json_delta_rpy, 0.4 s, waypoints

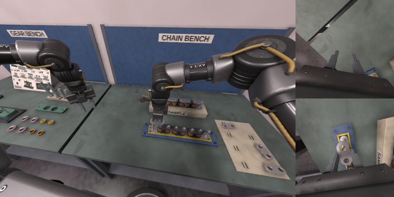R 466 33 111, 0 -1 -100, 100 6 0, 36. L 430 405 171, 0 0 -100, 68 -73 0, 39. Base. Camera 133 18 562, 74 15 -66, 20 -98 0

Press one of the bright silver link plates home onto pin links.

{"right": {"position": {"x": 1.3, "y": 0.8, "z": -16.6}, "rotation": {"roll": 0.2, "pitch": -0.1, "yaw": 0.0}, "grip": 0.00}, "left": {"position": {"x": 0.0, "y": -0.8, "z": 0.3}}}
